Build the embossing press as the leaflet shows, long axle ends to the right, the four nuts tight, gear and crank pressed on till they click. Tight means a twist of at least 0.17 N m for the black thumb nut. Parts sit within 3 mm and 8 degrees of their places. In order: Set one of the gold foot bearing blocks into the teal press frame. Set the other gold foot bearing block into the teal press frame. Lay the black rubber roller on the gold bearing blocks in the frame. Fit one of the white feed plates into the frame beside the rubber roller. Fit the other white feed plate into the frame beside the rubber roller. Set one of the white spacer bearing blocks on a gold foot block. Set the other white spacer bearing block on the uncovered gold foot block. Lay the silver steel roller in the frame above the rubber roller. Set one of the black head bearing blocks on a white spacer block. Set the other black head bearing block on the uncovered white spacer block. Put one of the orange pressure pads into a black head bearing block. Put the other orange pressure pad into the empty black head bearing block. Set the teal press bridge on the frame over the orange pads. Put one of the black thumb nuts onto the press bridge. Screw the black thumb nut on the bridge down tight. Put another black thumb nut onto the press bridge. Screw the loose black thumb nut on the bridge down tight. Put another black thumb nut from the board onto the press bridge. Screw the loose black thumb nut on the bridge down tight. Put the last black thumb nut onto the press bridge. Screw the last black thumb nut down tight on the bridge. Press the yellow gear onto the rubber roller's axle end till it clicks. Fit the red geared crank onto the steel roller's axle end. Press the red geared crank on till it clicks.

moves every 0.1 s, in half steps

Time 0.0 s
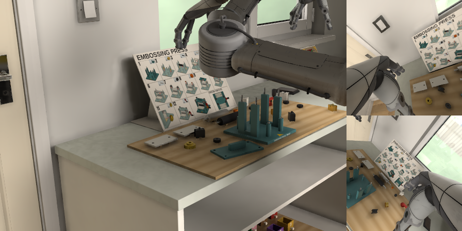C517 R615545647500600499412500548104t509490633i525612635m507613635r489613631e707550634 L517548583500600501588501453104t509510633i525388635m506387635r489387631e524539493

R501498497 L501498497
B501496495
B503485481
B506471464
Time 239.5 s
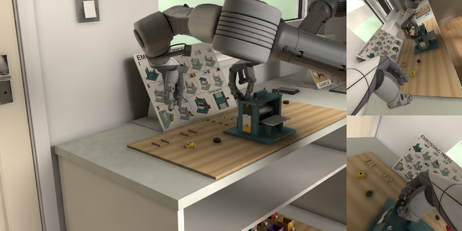C517 R551595608501600499418501557014t516533634i526567635m506561633r489546562e641523648 L495582546502600501474501404030t515472634i525426635m507426635r488426631e531524448

R498492497499408503500t499495500i500506500m501511501r500499503
R498492497498406501500t499495500i500506500m501514502r500499505
R500494500500410500500i500505500m501509502r500499506
R501496502498414501500i500501500m500503501r500499506
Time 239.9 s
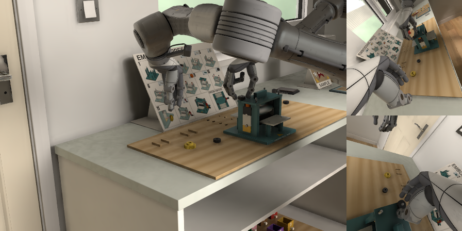C517 R550594607502600500400502500027t515529634i526573635m507572635r489544566e651524654 L495582546502600501474502403030t515472634i525426635m507426635r488426631e531524448

R501496502497418502500
R502496503498420501500e493544511
R503498501498420501500r500500501
R504500500498428501500
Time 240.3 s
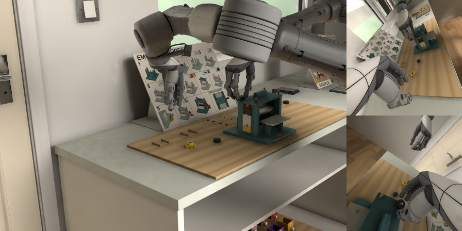C517 R550594607501600501423501437029t515528634i526573635m507573635r489544571e650532656 L495582546502600501474501403030t515472634i525426635m507426635r488426631e531524448

R503498498498442501500
R503498498497466499500
hold
hold
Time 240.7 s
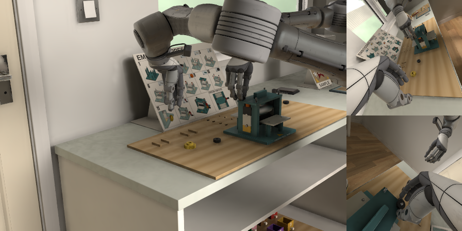C517 R550594607500600499443500418029t515528634i526573635m507573635r489544571e646539656 L495582546502600501474501403030t515472634i525426635m507426635r488426631e531524448

hold
R503500501502498499500t500502500i500498500m500498500
R503502501t501505500i500495500m500495500
Rt501505500m500495500
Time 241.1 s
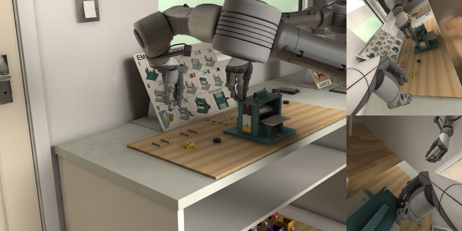C517 R550594607501600500444501417023t515531634i526570635m507570635r489544571e646539656 L495582546502600501474501403030t515472634i525426635m507426635r488426631e531524448

R504500500t501505500i500495500m500495500
Rt500499500i500495500m500495500
R504500500500504500500t501507498i499497499m500497499
R503500498500522500500t501515495i498494497m500495497r500500497
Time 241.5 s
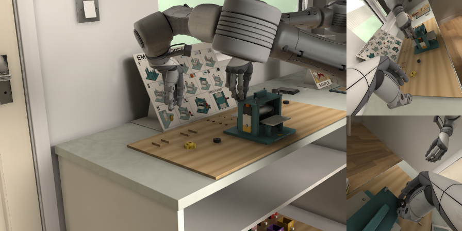C517 R550595607501600500441501419017t516533634i526566635m507566635r489544571e646539656 L495582546502600501474501403030t515472634i525426635m507426635r488426631e531524448

R503500501500546500500t502521493i498493497m500494496
R503498501501566502500t502521493i499491497m500491496r500500497
R502496499501576502500t502525490i498488496m499490496r500500497
R502496496500580500500t503527489i498486495m499489495r500500497e510464494
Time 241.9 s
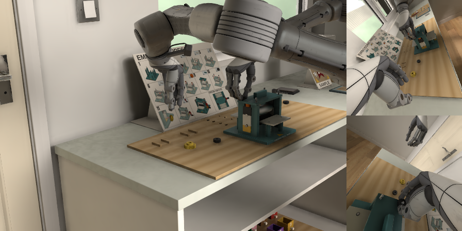C517 R551595607502600500409502458010t516537633i526563634m506563634r489544567e651529656 L495582546502600501474501403030t515472634i525426635m507426635r488426631e531524448

R501498497499582503500t502523491i498489496m499491496r500500497e501504502
R500498500499586503500t502525490r500501497
R501498502501590502500t502524491i497493498m500491496r500501497
R499498503501592502500t502519493i498496499m500493497r500501497
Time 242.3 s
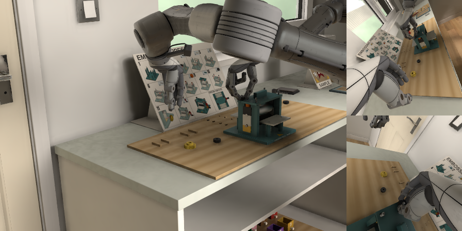C517 R551595607501600499402501521010t516537633i525562634m506564634r489545563e649529655 L495582546502600501474501403030t515472634i525426635m507426635r488426631e531524448

R499500503501592502500t501517494i498497499r500501497
R499500503502582499500t501516494m500493497e441486458
R500498504502568499500t502516495i499497499m500493497r500501499
R502498503502544499500t501516495i499495499m500494498
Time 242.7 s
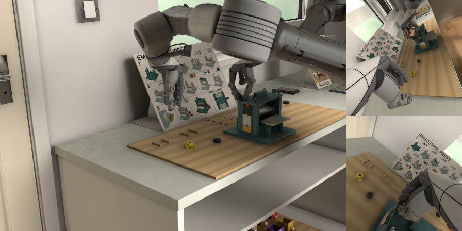C517 R550595607499600498428501569010t516537633i525561634m507564634r489546560e639527648 L495582546502600501474501403030t515472634i525426635m507426635r488426631e531524448

R503498505503520498500t501516495
Rt501516495i499496499
Rt501516495i499498499
Rt501514496
Rt501514496i499498499m500493497
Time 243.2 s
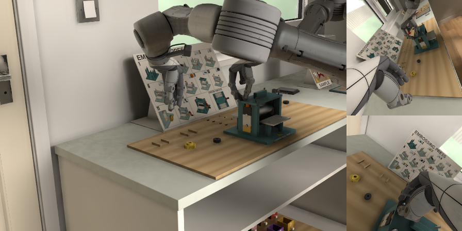C517 R550595607500600499431500572013t516535634i525562634m507565635r489546561e636526646 L495582546502600501474501403030t515472634i525426635m507426635r488426631e531524448

R506500506500504500500t501507499i500498500m500497499
R506498506500510500500t500501500i500499500m500499500
R506498506501496497500m500500499
R506498506501468497500t500501499i499499499m500500499
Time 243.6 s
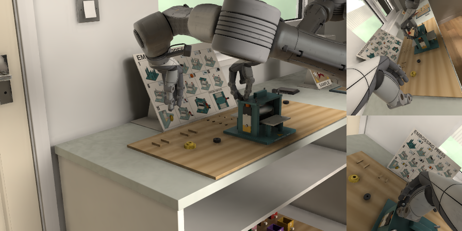C517 R550594607500600499429501570018t515531635i526564635m507567635r489546561e636526646 L495582546502600501474502404030t515472634i525426635m507426635r488426631e531524448

R507496505500440500500i499500499m500501499e542510533
R507496505500418500500t500501499i499500499m500502500e557514543
R507494505500408500500t500498499i500504499m500505500r500500501e558516540
R506494503500406500500t499496499i500506499m500505500r500498505e551512532
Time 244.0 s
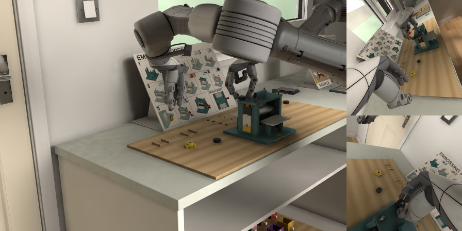C517 R551594608501600500401501517023t515530634i526569635m507570635r489546561e647528653 L495582546502600501474501404030t515472634i525426635m507426635r488426631e531524448

R504494502498408501500i500507500r500499506
R502494503498412501500t500499500r500499506
R502494503498414501500i500502501m500501501r500499506
R501496502498416501500i500499501e490552511
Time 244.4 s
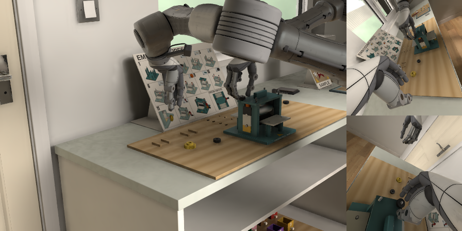C517 R551593608501600501408502460029t515528634i526574635m507573635r489544568e653528656 L495582546502600501474501403030t515472634i525426635m507426635r488426631e531524448

R502498499498418501500r500499503
R503500501497428499500i500499500
R503498498497444499500
R505498497497470499500
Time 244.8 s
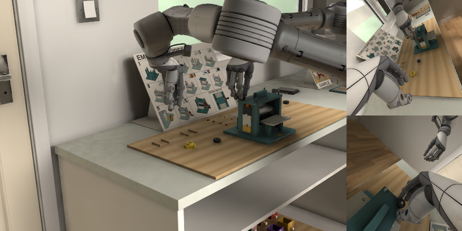C517 R551594608500600501440501420028t515529634i526573636m507573636r489543571e647540657 L495582546502600501474501403030t515472634i525426635m507426635r488426631e531524448

hold
hold
hold
R499502498t500501501i500497500m500497500
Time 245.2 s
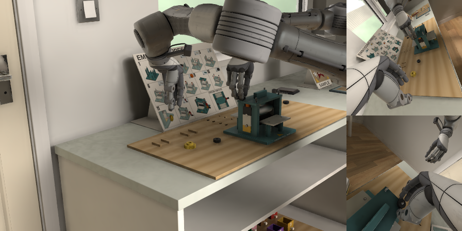C517 R551594607501600500443500418028t515529634i526573636m507573636r489543571e647541657 L495582546502600501474501403030t515472634i525426635m507426635r488426631e531524448

R498504497t501504501i500494500m500494500
hold
R503500498t501505500i500494500m500494500
R503500501t501506500i500496500
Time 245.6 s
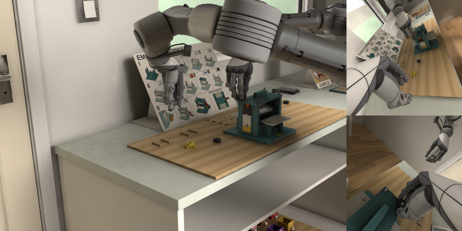C517 R551594607501600500443500418019t515532635i526567636m507566636r489543571e646542656 L495582546502600501474501403030t515472634i525426635m507426635r488426631e531524448

R503500501500504500500t501511497i499495498m500495498r500500499
R503500501500522500500t502520493i498490496m499492495r500500497
R503502501503544501500t502521492m499492495
R502500499503566501500t501516494i499491497m499493497r500500497
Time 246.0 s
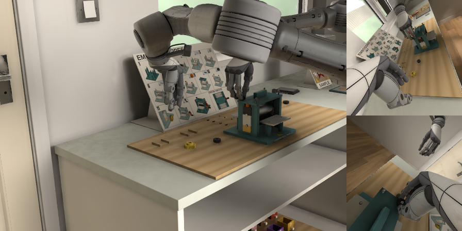C517 R550595608501600501430501428009t517538633i525564635m506562633r489543569e649539657 L495582546502600501474501403030t515472634i525426635m507426635r488426631e531524448

R502498496500580500500t501517494i498491497m500494498r500500497
R503498494498584501500t501518494i498490497r500500497
R505498493499586503500t501518494i498491497r500500497
R502498496499588503500t501517494r500501497
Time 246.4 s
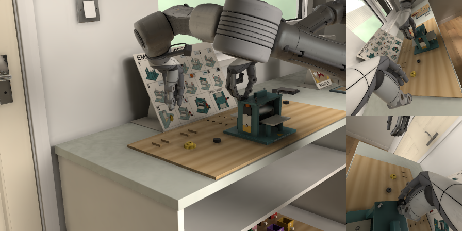C517 R551595607502600500400502490008t517538633i526563634m506561634r489543565e652530657 L495582546502600501474501403030t515472634i525426635m507426635r488426631e531524448

R499498498499590503500t501515495i498493498m500496498r500501497
R499498498501592502500t501514496i498494499r500501497e451492471
R500498496503590501500t501513496i499495499m500497499r500501498
R499498494503578501500t501512497
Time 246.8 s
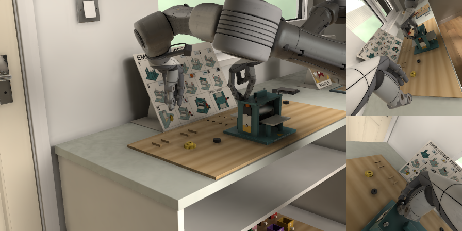C517 R551595608500600499416501554009t516537634i526562635m506561634r489545561e643529651 L495582546502600501474501403030t515472634i525426635m507426635r488426631e531524448

R499498498503564501500t501510497m500498499r500502499e452488461
R501498502503540501500t501509498i499497499m500498500
Rt501508498i499499500
Rt501508498m500498499
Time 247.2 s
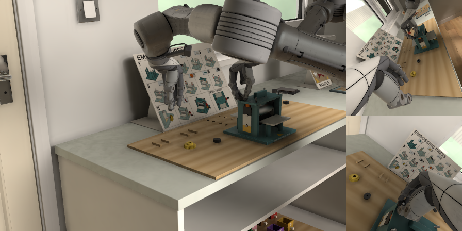C517 R550595608500600499431500572010t516535634i525562635m506562635r489547560e637527646 L495582546502600501474501403030t515472634i525426635m507426635r488426631e531524448

Rt501507498m500499499r500500501
Rt501506499r500499502
Rt501511497i499496499m500497499
R503500501500502500500t501514496i499495498m500496498
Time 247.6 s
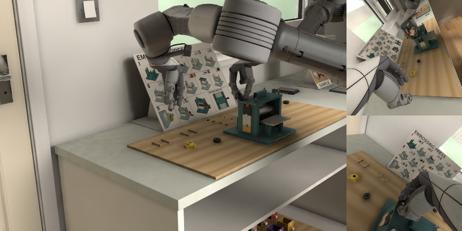C517 R550595608500600500431500572010t516535634i525561635m506562635r489546562e637527646 L495582546502600501474501403030t515472634i525426635m507426635r488426631e531524448

R503502501500510500500t501516495m500495498r500501499
R503502501500520500500t501514496i499495498m500495498
R501502502500524500500t501514496
R501502502500524500500t501514496r499500499
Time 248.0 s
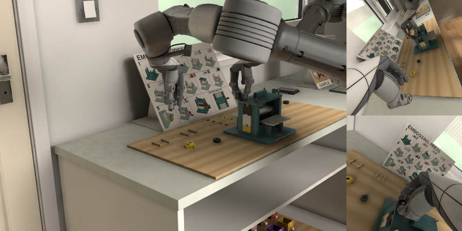C517 R551595608500600499442501581009t516536634i526561635m506562635r489547561e634527644 L495582546502600501474501403030t515472634i525426635m507426635r488426631e531524448

R503502501500518500500t501513496
Rt501513496
Rt501511497i499496499m500496499
Rt501512497
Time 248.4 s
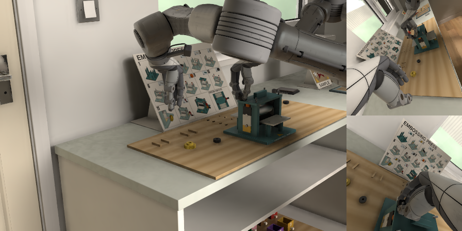C517 R551595608500600499446501584008t516537634i526561635m507562635r488546560e633527643 L495582546502600501474501403030t515472634i525426635m507426635r488426631e531524448

Rt501512497
R501502502t501511497
Rt501511497
Rt501509498i499496499
Rt501508498i499497499m500497499
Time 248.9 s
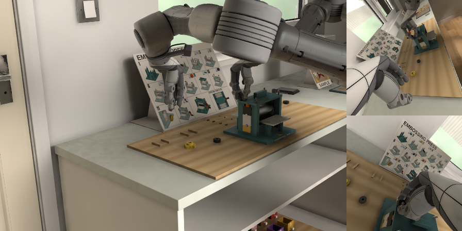C517 R551595608500600499446501584009t516537634i526561635m506562635r488546560e633527643 L495582546502600501474501403030t515472634i525426635m507426635r488426631e531524448

Rt501508498i499498499m500498499r501500501
Rt501507498r501499502
R502502499t501506499i499498500r500499503
Rr500499503
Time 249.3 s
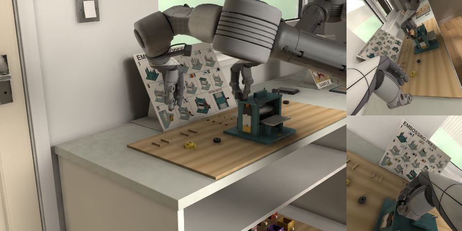C517 R551594608500600499446501584010t516536635i527562635m506562635r489546562e633527643 L495582546502600501474501404030t515472634i525426635m507426635r488426631e531524448

Rt501507498
Rr500499502
Rt501506498i498499499m500499500
Rt501505499i498498499m500498500r500499502
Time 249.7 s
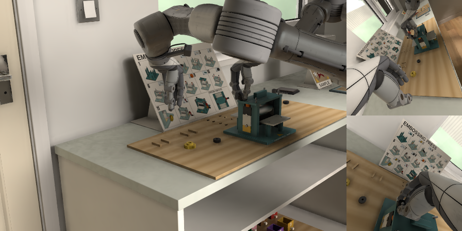C517 R551595608500600499446501584010t516536635i527562636m506562635r489545565e633527643 L495582546502600501474501403030t515472634i525426635m507426635r488426631e531524448

Rr500500502
Rt501508498i499496499m501496499
R503502501500508500500t501508498r500500499
R503502501500518500500t501507498i499498499m500498499
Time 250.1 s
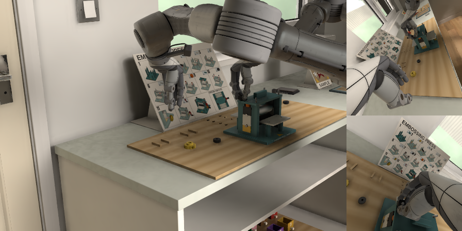C517 R551595608500600499450501586010t516536635i526562635m507562635r489544566e632527642 L495582546502600501474501403030t515472634i525426635m507426635r488426631e531524448

R503504501500524500500t501506499m500498499r500500499
R503504501500526500500r500500501e479496480
R503502501502518499500t501507499m500498499
Ri499496499m500496499
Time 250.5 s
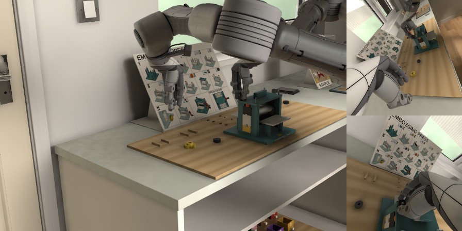C517 R551594608500600499463501593010t516536635i526563635m506563635r489544567e629525639 L495582546502600501474501403030t515472634i525426635m507426635r488426631e531524448

Ri499498499m500498499r500500499
Rt501505498i499497499m500497499r500500499
Rt501505499i499498500
R503504501t501504499r500500501
